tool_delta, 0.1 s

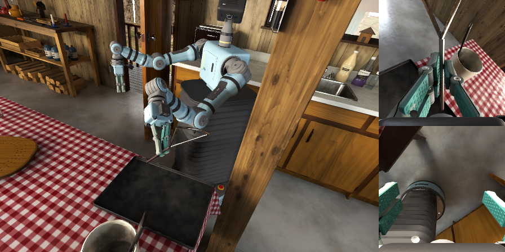R -364 532 1108, 0 100 0, -35 0 94, 120. L -43 406 448, 19 46 -87, -83 -39 -39, 6. Camera 698, 6 57 82, 99 -10 0

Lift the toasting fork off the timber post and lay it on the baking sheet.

R500500500 L456496514503482494494
